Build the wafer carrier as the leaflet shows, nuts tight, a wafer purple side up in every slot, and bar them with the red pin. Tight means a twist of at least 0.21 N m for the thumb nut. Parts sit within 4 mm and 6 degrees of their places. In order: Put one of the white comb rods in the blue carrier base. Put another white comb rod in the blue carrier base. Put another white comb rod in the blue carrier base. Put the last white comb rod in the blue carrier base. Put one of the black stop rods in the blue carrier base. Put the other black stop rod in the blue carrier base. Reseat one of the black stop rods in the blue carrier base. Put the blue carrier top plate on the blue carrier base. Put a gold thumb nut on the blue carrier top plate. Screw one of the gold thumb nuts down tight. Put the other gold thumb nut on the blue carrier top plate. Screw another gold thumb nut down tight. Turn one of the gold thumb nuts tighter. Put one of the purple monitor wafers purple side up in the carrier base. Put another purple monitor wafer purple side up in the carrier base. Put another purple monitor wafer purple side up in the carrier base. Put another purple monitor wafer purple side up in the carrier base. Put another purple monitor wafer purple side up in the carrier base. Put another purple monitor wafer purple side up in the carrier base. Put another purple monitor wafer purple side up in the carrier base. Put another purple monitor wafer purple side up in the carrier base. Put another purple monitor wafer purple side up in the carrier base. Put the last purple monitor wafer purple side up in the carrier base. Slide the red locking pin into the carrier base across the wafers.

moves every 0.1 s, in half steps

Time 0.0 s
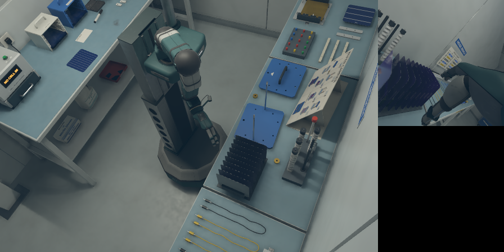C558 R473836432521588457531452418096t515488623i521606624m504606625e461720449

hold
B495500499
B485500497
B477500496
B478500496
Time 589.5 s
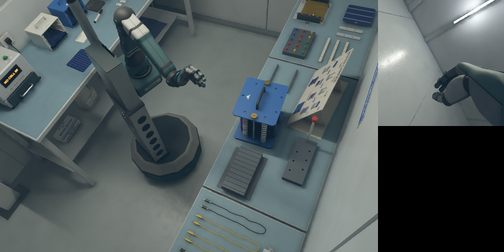C558 R469743439562493422495400505010t515535624i524559625m506559625e387730536

R499500499 B516499414
B516499415
B516499416
B516499420
B515499424
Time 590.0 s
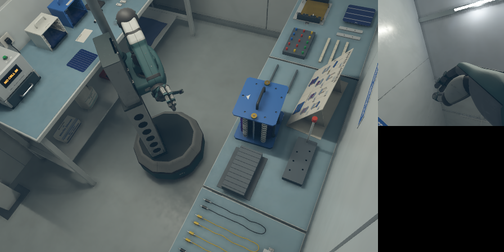C558 R441743416537493407497400506010t515535624i524559625m506559625e390730533

B514499429
B512499435
B511499442
R500500500 B509499451
B508499460
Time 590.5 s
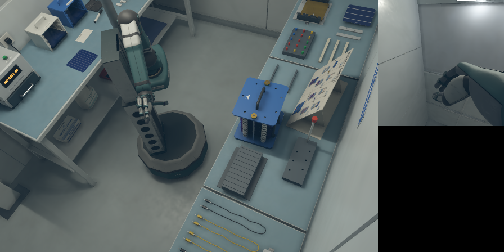C558 R417743405516493402499400507010t515535624i524559625m506559625e392730530

B506499469
R500500500 B505500478
B503500487
R501500501 B504500495
B512500498
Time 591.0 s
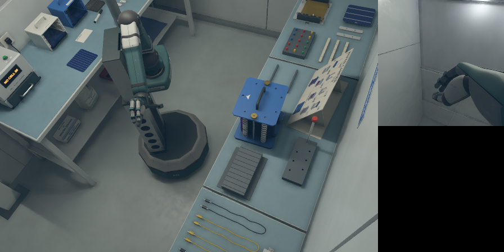C558 R410743403511493401499400507010t515535624i524559625m506559625e393730529

B527500498
B542500497
B554500496
B560499495
B561499494
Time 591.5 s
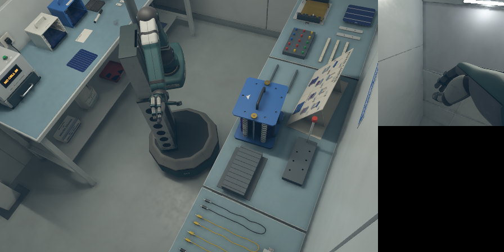C558 R432743405509493401499400507010t515535624i524559625m506559625e415730531

B558500496
B551500497
B539500496
B525500497
hold
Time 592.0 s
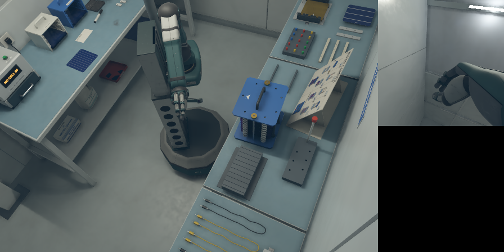C558 R452743406508493401499400507010t515535624i524559625m506559625e438730532

hold
hold
hold
hold
hold
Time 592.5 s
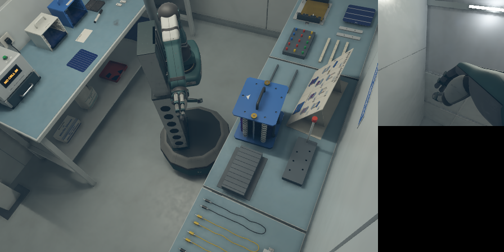C558 R452743406508493401499400507010t515535624i524559625m506559625e438730532

hold
hold
R513506503503498500500t500497500i500503500m500503500
R529512507507494501500t500486500i500514500m500514500
R555524514517490502500
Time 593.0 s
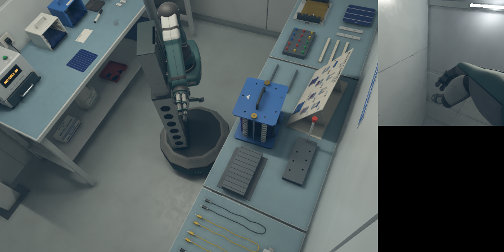C558 R455745407510497401499400503025t515527624i524567625m506567625e438730533

R576534519526484504500
R591542524530482505500
R597546527532480507500
R598548525533480508500
R601548525533480508500
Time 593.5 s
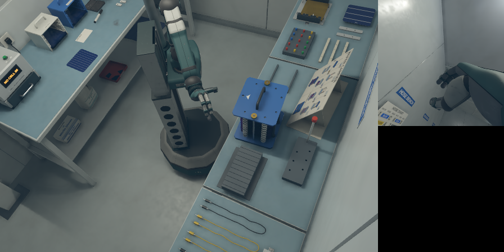C558 R476756412524521405505402479037t515521624i524573625m506573625e440728541

R599548527533480511500
R602548526532480512500
R602548526532480512500
R602548526532480512500
R602548526532480515500
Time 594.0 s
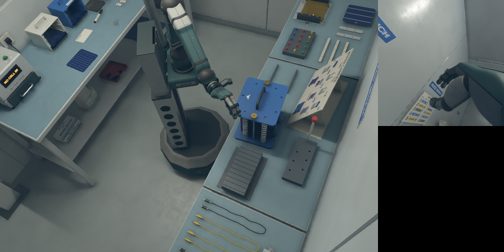C558 R504771419536552423522414453038t515521624i524573625m506573625e442728543

R604548528531480517500
R604548525529480518500
R604548525528482517500
R604548525528482517500
R605548526529482518500
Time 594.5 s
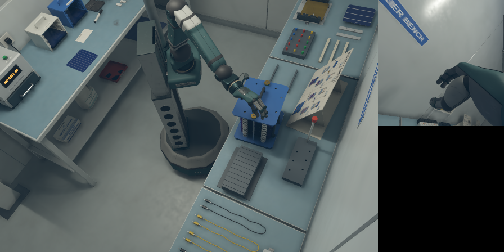C558 R530784426537575445543434439038t515521624i524573625m506573625e448730538

R605548526528482520500
R604548525527482521500
R606548525527484521500
R606550525524484521500
R605550526524484521500
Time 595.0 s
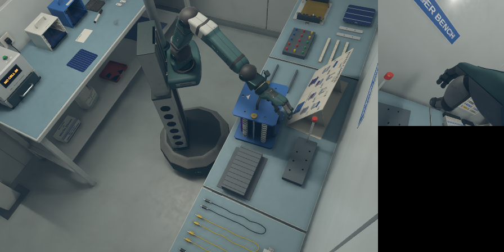C558 R556798432528591470562459433038t515521624i524573625m506573625e461735528

R605550526523484523500
R605550526523486523500
R605552526523486523500
R605552526521486524500
R601550525520488523500
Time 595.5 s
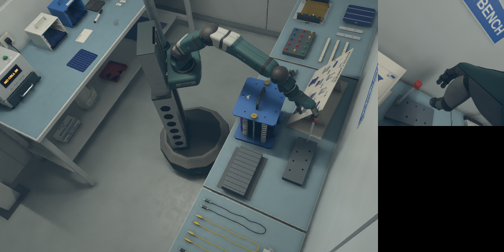C558 R581812439509599492577488437038t515521624i524573625m506573625e482752516

R585548522517490520500
R563542516511492515500
R535532509505496507500
R513524506
R501512501
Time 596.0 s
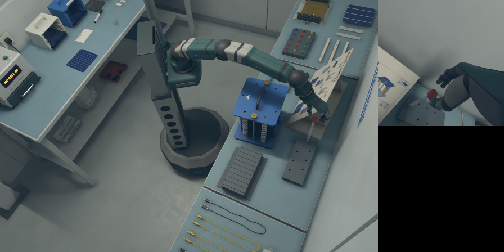C558 R592821442500600500580500440038t515521624i524573625m506573625e496771510

R500504500500500500500
hold
hold
hold
hold
hold
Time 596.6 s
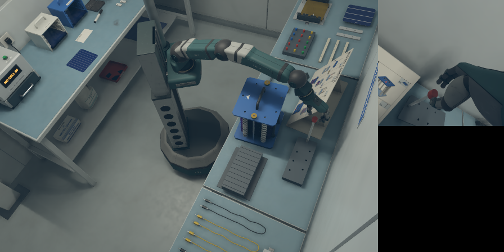C558 R592821442500600500580500440038t515521624i524573625m506573625e496772510

R501512499
R501524499
R500530500
R500526500
R500516500
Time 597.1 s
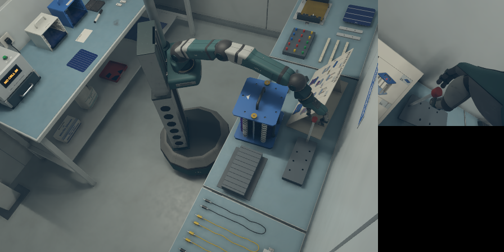C558 R592827442500600500580500440038t515521624i524573625m506573625e496772509

hold
hold
Rt500505500i500496500m500495500
hold
Rt500505500i500496500m500495500
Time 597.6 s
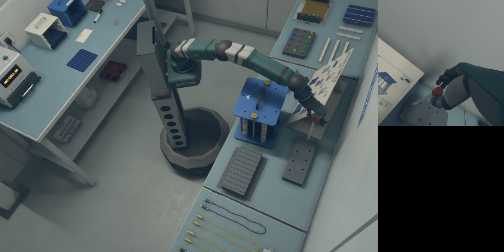C558 R592827442500600500580500440030t515525624i524570625m506569625e496772509

Rt500504500i500496500m500495500
Rt500503500i500496500m500495500
Rt500503500i500495500m500495500
Rt500503500i500495500m500495500
Rt500504500i500495500m500495500
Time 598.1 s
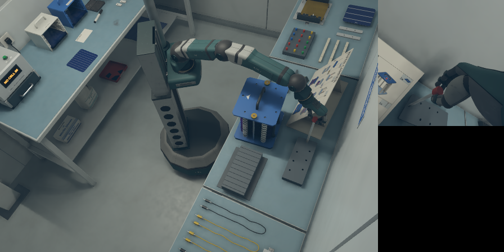C558 R592827442500600500580500440019t516528624i524563625m506563626e496772509

Rt499499500i500495500m501500500
Ri500495500
Rt500507498i499498499m500496498
Rt501514497i499497499m499493498
Rt502512498i499499499m499495499
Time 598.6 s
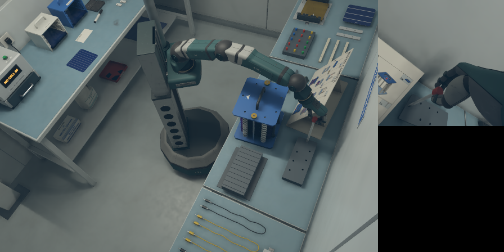C558 R592827442500600500580500440017t515529624i524561625m506562625e496772509

Rt501511497i499497498m500495498
Rt501511497i499495498m500494497
hold
hold
R500490500
R500476500
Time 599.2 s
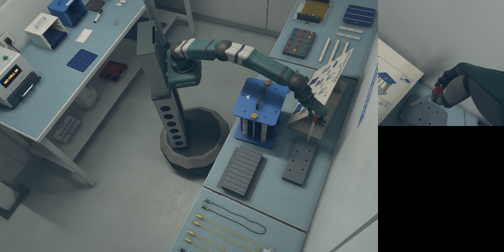C558 R592826442500600500580500440017t516530624i524561625m506562625e496772509

R500456500
R497440500
R489430504499502499500
R479426508
R467414513500502500500
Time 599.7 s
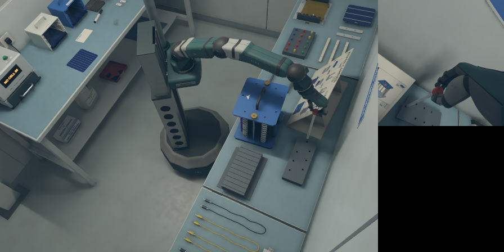C558 R589810443501600500579499439017t516530624i524561625m506562625e494768511

R459406520
R455398524t500511497m500493498
R451398528t500513496m500493497
R449398530500502500500t500514496i499494498m500492497
R448402531t500515496i499493498
